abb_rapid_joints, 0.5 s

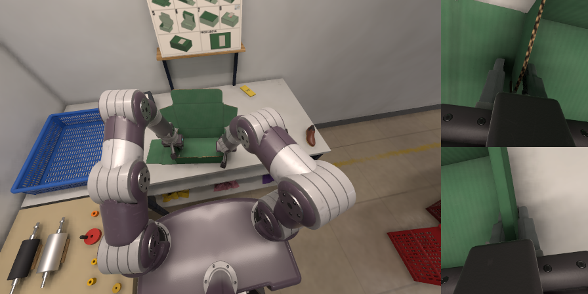R joints -15 0 81 76 -94 11 117, 451 -128 26, 44 -7 -90, -17 -99 0, 13. L joints -9 47 8 103 -2 6 2, 512 118 25, 26 -4 -97, -15 -99 0, 28. Torso joints 688. Base. Head -11 57. Camera 11 -14 750, 53 -11 -84, -20 -98 0
T_ROB_R: MoveAbsJ [-14.8,-0.1,80.9,75.7,-94.3,10.5,116.7], vmax, fine, tool0;
T_ROB_R: g_MoveTo 13.3;
T_ROB_L: MoveAbsJ [-9.1,47.2,8.4,103.0,-2.1,6.4,2.4], vmax, fine, tool0;
T_ROB_L: g_MoveTo 27.7;
Set_torso [688.0];
Set_base [0.0,0.0,0.0];
Set_head [-11.4,57.2];

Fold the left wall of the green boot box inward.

T_ROB_R: MoveAbsJ [-14.8,-0.3,81.3,75.4,-94.5,10.6,116.8], vmax, fine, tool0;
T_ROB_R: g_MoveTo 3.8;
T_ROB_L: MoveAbsJ [-8.3,38.4,5.1,105.5,1.3,16.8,-1.6], vmax, fine, tool0;
Set_base [-0.1,0.0,0.0];
